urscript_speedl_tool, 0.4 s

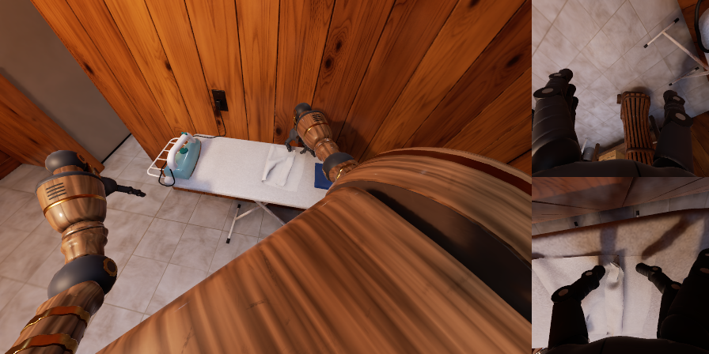R 162 680 690, 1 100 0, 96 -1 -26, 45, tips 0 -32 145, 23 103 129, 0 31 146, -23 102 130. L -560 609 329, 0 100 0, 83 0 56, 126, tips 0 76 145, 23 -74 147, 0 -74 147, -23 -74 147. Camera 1584, 0 80 60, 100 0 0

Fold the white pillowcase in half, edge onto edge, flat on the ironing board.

speedl(in_tool([-0.004, 0.009, -0.005, -0.14, -0.01, -0.02]), a=5) # right
rq_move(164) # right
set_thumb([0.000, 0.000, 0.000]) # right
set_index([0.000, 0.000, 0.000]) # right
set_middle([0.000, 0.000, 0.000]) # right
set_ring([0.000, 0.000, 0.000]) # right
speedl(in_tool([0.000, 0.003, 0.000, 0.00, 0.00, 0.01]), a=5) # left
rq_move(0) # left
set_thumb([0.000, 0.000, 0.000]) # left
set_index([0.000, 0.000, 0.000]) # left
set_middle([0.000, 0.000, 0.000]) # left
set_ring([0.000, 0.000, 0.000]) # left
